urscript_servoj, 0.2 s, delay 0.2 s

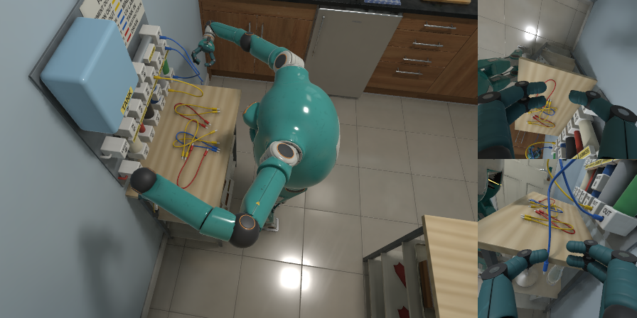R joints 54 60 -32 23 139 -113 -43, 475 -427 940, 6 96 -27, 94 4 35, 24, tips 0 -21 129, 12 20 130, -12 20 130. L joints 122 100 -97 97 -61 92 37, 413 407 1131, 5 -17 -98, 97 25 0, 30, tips 0 25 129, 12 -23 130, -12 -23 131. Torso joints 473. Base. Camera 94 749 2109, 7 -48 -88, -99 -15 0
servoj([0.9379, 1.0477, -0.5510, 0.4074, 2.4231, -1.9687, -0.7451]) # right
rq_move(206) # right
set_thumb([0.000, -0.021, 0.129]) # right
set_index([0.012, 0.020, 0.130]) # right
set_middle([-0.012, 0.020, 0.130]) # right
servoj([2.1228, 1.7467, -1.6874, 1.6967, -1.0689, 1.6133, 0.6371]) # left
rq_move(194) # left
set_thumb([0.000, 0.025, 0.129]) # left
set_index([0.012, -0.023, 0.130]) # left
set_middle([-0.012, -0.023, 0.131]) # left
set_torso([0.473])
set_base([0.000, 0.000, 0.0000])

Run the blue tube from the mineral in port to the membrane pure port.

servoj([0.8912, 1.0058, -0.5914, 0.4689, 2.3433, -1.8682, -0.6302]) # right
rq_move(209) # right
servoj([2.1235, 1.7473, -1.6872, 1.6979, -1.0688, 1.6136, 0.6380]) # left
rq_move(193) # left
set_thumb([0.000, 0.025, 0.130]) # left
set_middle([-0.012, -0.024, 0.131]) # left
set_base([0.000, 0.000, 0.0001])
